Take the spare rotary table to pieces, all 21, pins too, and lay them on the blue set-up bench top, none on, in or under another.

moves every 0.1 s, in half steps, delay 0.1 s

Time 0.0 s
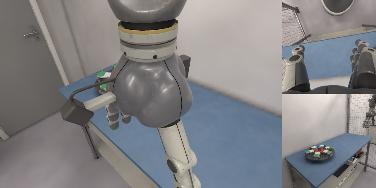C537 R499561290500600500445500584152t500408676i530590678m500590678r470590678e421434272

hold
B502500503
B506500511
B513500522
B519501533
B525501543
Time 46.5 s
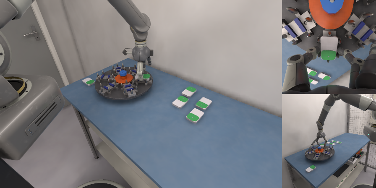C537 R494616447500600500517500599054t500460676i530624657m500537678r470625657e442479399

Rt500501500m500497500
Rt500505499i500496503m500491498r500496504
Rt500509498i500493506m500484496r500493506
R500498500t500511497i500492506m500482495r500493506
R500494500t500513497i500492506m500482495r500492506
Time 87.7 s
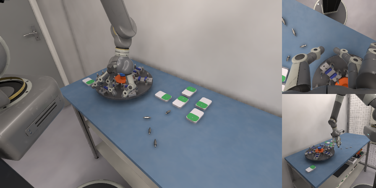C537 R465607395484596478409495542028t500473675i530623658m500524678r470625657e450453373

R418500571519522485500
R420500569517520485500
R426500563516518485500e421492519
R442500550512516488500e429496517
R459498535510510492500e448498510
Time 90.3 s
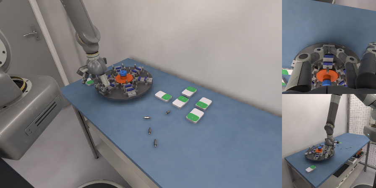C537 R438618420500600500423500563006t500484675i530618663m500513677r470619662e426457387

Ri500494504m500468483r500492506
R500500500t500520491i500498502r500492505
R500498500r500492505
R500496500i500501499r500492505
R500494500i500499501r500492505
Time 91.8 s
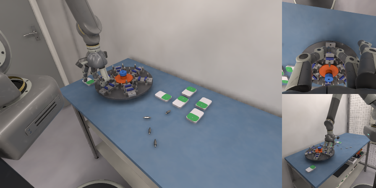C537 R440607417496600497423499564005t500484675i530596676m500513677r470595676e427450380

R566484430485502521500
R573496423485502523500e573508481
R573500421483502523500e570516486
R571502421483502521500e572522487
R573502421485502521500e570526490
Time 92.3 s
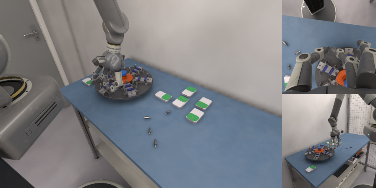C537 R458604397476596483425493566005t500484675i530594676m500513677r470595676e445449371

R573504421485500521500
R571508423485500521500
R568524428483500521500
R560546434485500521500
R544572452485498521500
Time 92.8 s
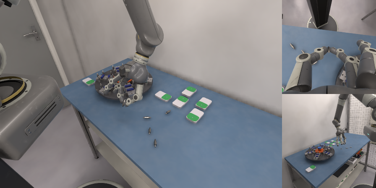C537 R477607375458586471427487567005t500484675i530594676m500513677r470595676e465459369

R529590471485498521500
R516592487487498516500
R506582496490498512500
R500558498494500506500
R500534500
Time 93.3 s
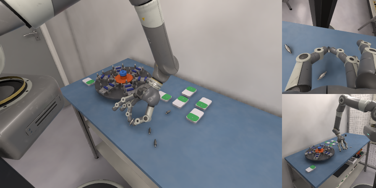C537 R483631369444573460429483568005t500484675i530594676m500513677r470595676e484491376

R500518502
R500510500
R500504500
hold
hold
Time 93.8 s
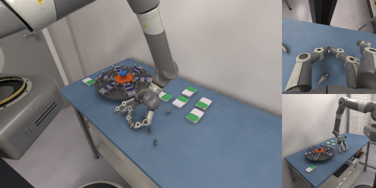C537 R483634369444573460429483568005t500484675i530594676m500513677r470595676e485494376

Rt500510496m500483492
R500498500t500501500m500499500
Rt500498500m500501500
R500498500t500497500m500502500
Rt500496499m500503499
R500496500t500492500i500509496m500509500r500509496
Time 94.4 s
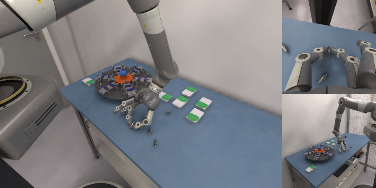C537 R483633369445573461429483568010t500482675i530594676m500515678r470595676e485493376

R500480500t500492500i500519490r500519490
R498460500502502500500t500495501i500520488r500519489
R496436502504510496500i500516489r500515490e479434483
R492418508506518490500i500512490r500511492
R481414525508524486500t500499500i500509493r500509492
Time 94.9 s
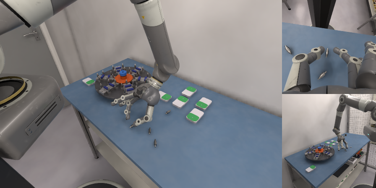C537 R483625370444575464431483570027t500474676i530615665m500524678r470615665e482484374

R468422545507528484500
R454448566507528484500i500503498r500505496
R445476580505526484500r500503497
R441492586505526484500
R441496586505526484500r500505496
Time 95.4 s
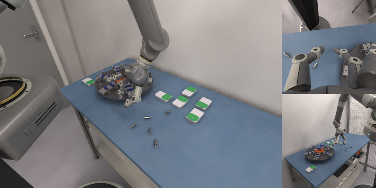C537 R473608384451585483448488585028t500473676i530625657m500524678r470620661e468462369

R441498584505526482500r500503497
R441498586505526482500e437478526
R439498588503526482500r500505496e431484528
R441498588503526482500e429486527
R439498586501526482500e425492529
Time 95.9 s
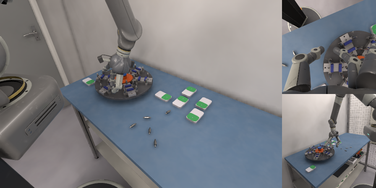C537 R456608409464593496470492595028t500473676i530625657m500524678r470618663e451456376

R439498588501524480500r500505496
R439500590501524480500
R439500590499524480500r500501498
R441500588497526480500
R441500588497524480500
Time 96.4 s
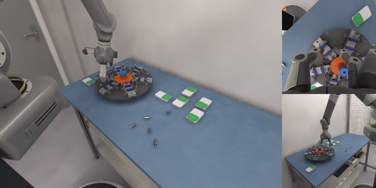C537 R440608434482598502493496600028t500473676i530625657m500524678r470624657e428456386

R441498586497522482500
R447500580495520484500r500500501
R460500561498516486500
R471500543498512490500r500500501
R485500523500506494500
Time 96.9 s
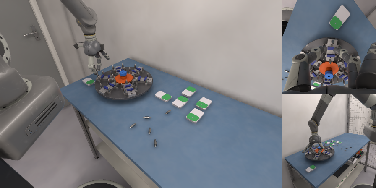C537 R425607456497600500514500599028t500473676i530625657m500524678r470625657e402465394

R496500508
Rr500501499
hold
hold
hold
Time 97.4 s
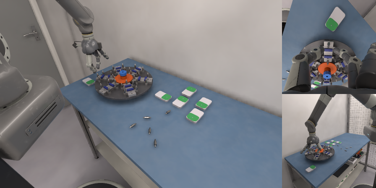C537 R424607460500600500517500599028t500473676i530625657m500524678r470623658e399468395

R502518498t500504500m500495500
R502536498
R502542500t500504500m500494500
R500536502t500504500m500494500
R500526500t500504500m500494500
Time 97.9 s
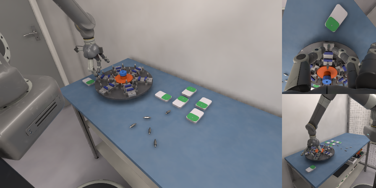C537 R424615459500600500517500599018t500477676i530625657m500519678r470623658e399471397

R500514500t500504501m500494500
R500508500t500504500m500494499
R500506500t500505500m500499500
R500504498t500501499m500498499
Rt500508497i500498501m500486494r500499500
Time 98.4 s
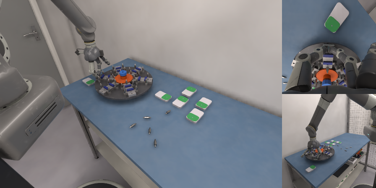C537 R424618459500600500517500599009t500482676i530625657m500514679r470623658e400474399

Rt500516493i500495505m500473487r500496503
Rt500521490i500493506m500465481r500493506
Rt500521490i500492506m500467481r500494505
Ri500492506r500495504
Ri500492506r500495503
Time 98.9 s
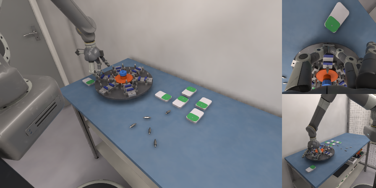C537 R424618459500600500517500599005t500483675i530615664m500512678r470614666e400474399

Ri500492505r500496503
R498500500i500492505r500498501
R498496500i500492505
R500494500i500492505
R500492500
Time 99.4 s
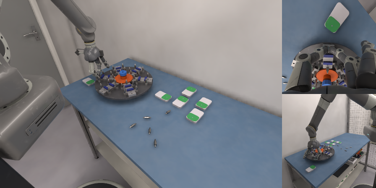C537 R424618459500600500517500599005t500483675i530604672m500512678r470604673e400474399

R500490500e492496498
R500488500
R500486500
R500484500
R500482500
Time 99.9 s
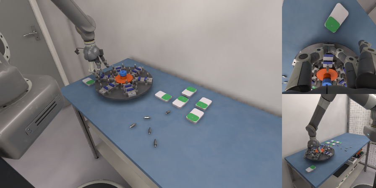C537 R424616459500600500517500599005t500483675i530599675m500512678r470603673e399473399

R500486498
R500496498
hold
hold
R500484498500502502500
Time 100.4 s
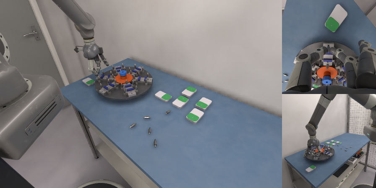C537 R424614459500600500517500599005t500483675i530599675m500512678r470603673e399471398

R504468496500502504500
R517458479502506508500
R531460457504510512500
R546470434509514516500
R555484418509514518500
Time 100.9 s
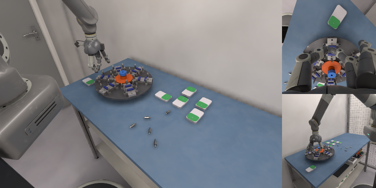C537 R428605453493600504523498597005t500483675i530599675m500512678r470603673e405463393

R559494414509514518500
R559500414509516518500e589468459
R557502412509516518500e577476461
R557500412511514518500e565482466
R559500412511514516500e571486464
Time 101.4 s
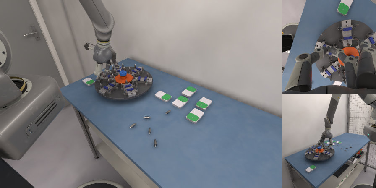C537 R446604426477596517539493592005t500483675i530599675m500512678r470603673e431450379

R557502414511514516500e581490459
R559502412513514516500e584496455
R559502412513514516500
R557502410513512516500
R557504410513512516500
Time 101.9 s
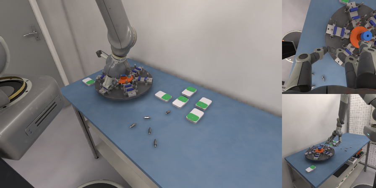C537 R460604404468590531551489585005t500483675i530599675m500512678r470603673e450449368

R555520416515514516500
R549544422514514514500
R538570441514512514500
R525588461514512514500
R513590480514512512500e601602466
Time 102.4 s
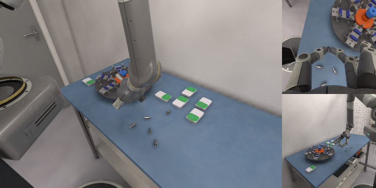C537 R473616385461579548563485576005t500483675i530599675m500512678r470603673e477461357

R506580490512510508500e581594465
R500558494506506504500
R500536498502504500500
R500522500
R500512500
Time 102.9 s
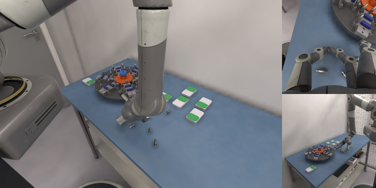C537 R474633383460573556568483571005t500483675i530599675m500512678r470603674e496483350

hold
hold
Rt500517493i500500499m500471485r500505497
Rt500507498i500500499m500487495r500502499
R500498500t500499500i500501500m500501500r500499500
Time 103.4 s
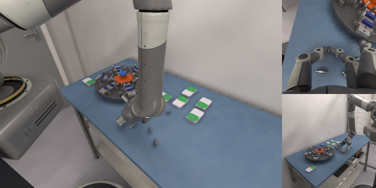C537 R474634383461573556568483571005t500483675i530598675m500512678r470604673e497485350

Rt500498500i500501500m500502500r500498501
Rt500497499m500502499
R500496500t500496499m500503499r500497502
R500480500t500489500i500510494m500513500r500509494
R498462500498500500500t500481501i500515490m500520500r500513491
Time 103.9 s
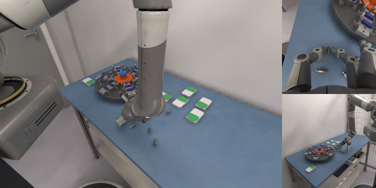C537 R474632383461573556568483571013t500479675i530600675m500516677r470602674e496484350

R498440502490506500500t500484501i500519487m500518500r500518487
R498424508480514501500i500515489m500511500r500512491
R495416520474518501500i500510492r500509492
R493416532472520499500i500506495r500505495
R492426552472522499500r500504496
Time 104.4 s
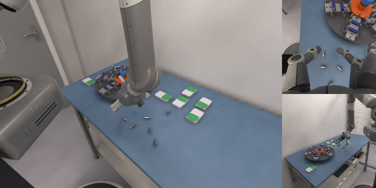C537 R473613385467581548576494564050t500462676i530622659m500536678r470620661e480463355

R490444570472522499500r500503497
R489468586472522497500r500503497
R487488595474522495500
R487498595476522495500r500503497
R489500592478522493500r500503497
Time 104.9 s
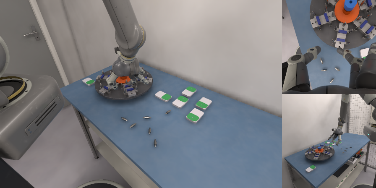C537 R471603409478593529590507543051t500462676i530625657m500536678r470617663e447449371

R489500592478524493500
R487498593478524491500
R485498593478524489500
R485500595480526489500r500506495
R487500595480526489500e406562563
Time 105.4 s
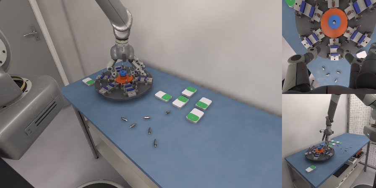C537 R468603432490598514597507522051t500462676i530625657m500536678r470616665e428455385

R489500588482524489500e416568557
R489500572486520490500r500505496
R492500552490514492500r500505496
R499500530496508494500r500505496
Rr500504496
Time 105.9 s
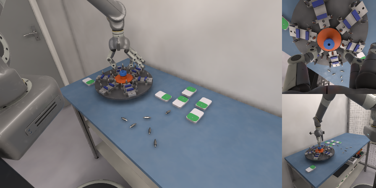C537 R465603451499600500600501503051t500462676i530625657m500536678r470621660e409471399

R500500502500500500500
hold
hold
R500500498500544500500
R500500498500588500500
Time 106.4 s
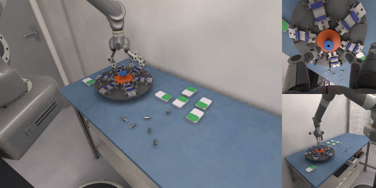C537 R466603452500600500600500497051t500462676i530625657m500536678r470624657e408473400

R498502498500600500500
R498502500500600500500
R500500500500600500500
R500500500500600498500e456540512
R500500498500600498500
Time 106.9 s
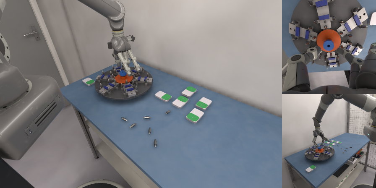C537 R465603452500600500553500415051t500462676i530625657m500536678r470625657e398481403

R500500500500600500500
R500500500500598500500
R500500500500598500500
R498500500500600500500e468550507
R498504500500594500500
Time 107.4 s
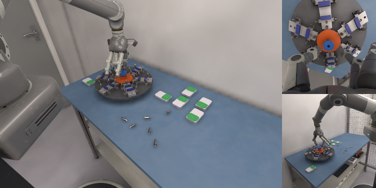C537 R465603452500600500459500409051t500462676i530625657m500536678r470625657e388492405

R498522500500556500500
R500536500
R502534500500500500500
R500522500
R500514498
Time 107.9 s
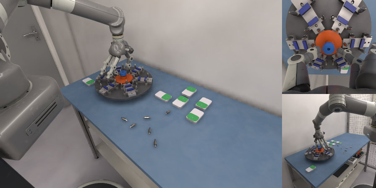C537 R465610452500600500430500429051t500462676i530625657m500536678r470625657e385502407

R500508498
R500504500
hold
R500500500
hold
Rt500504500m500496500
Rt500505500
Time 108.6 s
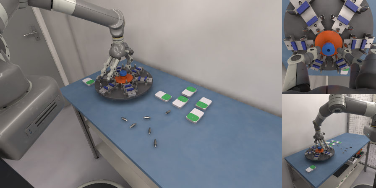C537 R465611452500600500430500429051t500462676i530625657m500536678r470625657e385504408

R500502500m500496500
Rt500505500m500496500
Rt500499500m500496500
Rm500496500
Rt500502500m500498500
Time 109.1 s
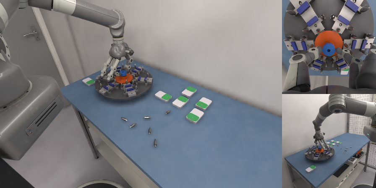C537 R465611452500600500430500429041t500465676i530625657m500530678r470625657e385504408

R500500500500488500500t500508498i500498502m500493498r500496504
R500500500500472500500t500512497i500493506m500486496r500493506
R500500498500442500500t500513497i500492507m500484495r500493506
R502500498500412500500i500492506m500484495r500492506
R502498498500398500500i500492506r500492506e526460497
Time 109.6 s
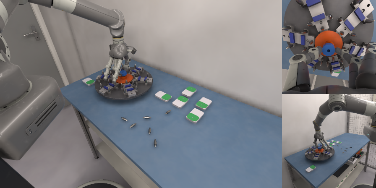C537 R465612452500600500458500409038t500467675i530618663m500528677r470618662e387501407

R502498498500396500500i500492506r500492506
R500500500500398500500i500492505r500492505
R500500500500398500500i500494504r500492505
R502498500500398500500r500492505
R500498500500396500500i500495503r500492504
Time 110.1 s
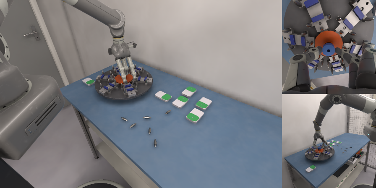C537 R465611452500600500555500416038t500467676i530607671m500528677r470606671e396489406

R500498500500396500500t500512497i500496502
R500498500500398500500e536470491
R500498500500398500500i500498501m500484495r500495502
R500500500500398500500i500497502
R500500500500398500500
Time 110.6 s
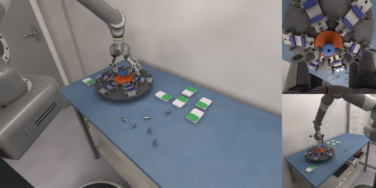C537 R465611452500600500600500502038t500467676i530602673m500529677r470597675e407479403

R500498500500398500500
R500500500500398500500i500500499
R500500500500398500500
R500498500500398500500i500500499e538484489
R500500500500398500500i500496502
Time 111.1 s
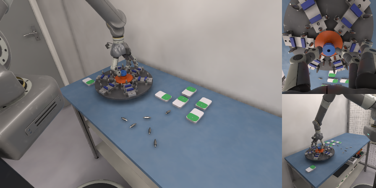C537 R465611452500600500551500586038t500468676i530600674m500529677r470595676e419472399

R500500500500398500500
R500498500500398500500
R500498500500398500500
R498500500500398500500
R498500498500398500500
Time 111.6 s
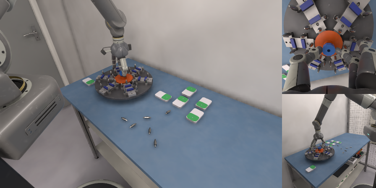C537 R465611452500600500455500589038t500467676i530596676m500529677r470595676e431468395

R500498498500398500500e534496487
R500500498498398500500
R498500498498398500500
R500498498500398500500
R500498498500398500500
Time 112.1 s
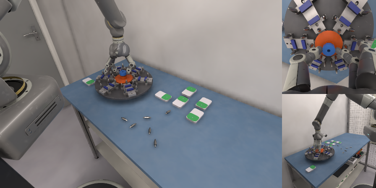C537 R465611452500600500400500509038t500468676i530596676m500529677r470595676e442467391

R500500498500398500500
R500500498500398500500
R500498498500400500500
R500500498500406500500
R500500498500442500500e534508487
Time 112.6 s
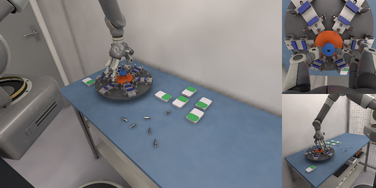C537 R465611452500600500438500421038t500467676i530596676m500529677r470595676e453468387

R500498498500482500500
hold
hold
Rt500506499m500492498
R500498498t500501500m500500501e508502496
